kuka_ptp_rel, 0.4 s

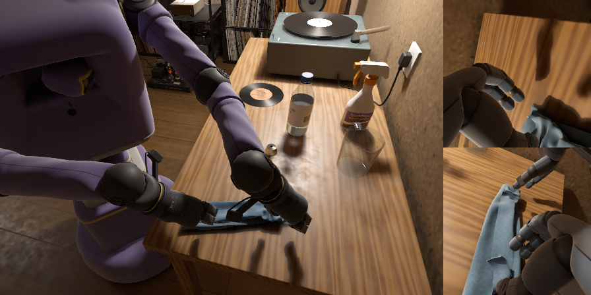R joints 81 -12 -85 46 -100 50 -160, 556 175 51, -32 19 -93, 73 67 -12, 39, tips 17 13 105, 26 68 107, 7 68 107. L joints 72 18 -47 48 16 -95 38, 660 344 50, -43 25 -87, -80 -54 24, 44, tips 17 -11 105, 26 -70 107, 7 -70 107. Torso joints 255. Camera 883 89 566, -65 33 -69, 48 87 -4

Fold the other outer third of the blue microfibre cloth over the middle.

R: PTP_REL {A1 0.82, A2 1.67, A3 -0.71, A4 3.65, A5 -1.25, A6 0.36, A7 2.79}
R: GRIP(35.3)
R: SET_thumb({thumb_x 0.2, thumb_y 2.8, thumb_z 0.0})
R: SET_index({index_x 0.0, index_y -3.0, index_z 0.3})
R: SET_middle({middle_x 0.0, middle_y -2.5, middle_z 0.3})
L: PTP_REL {A1 -0.98, A2 1.81, A3 1.27, A4 4.15, A5 1.73, A6 -0.37, A7 -1.61}
L: GRIP(35.3)
L: SET_thumb({thumb_x 0.1, thumb_y -8.7, thumb_z -0.1})
L: SET_index({index_x 0.0, index_y 7.7, index_z 0.0})
L: SET_middle({middle_x 0.0, middle_y 7.7, middle_z 0.0})
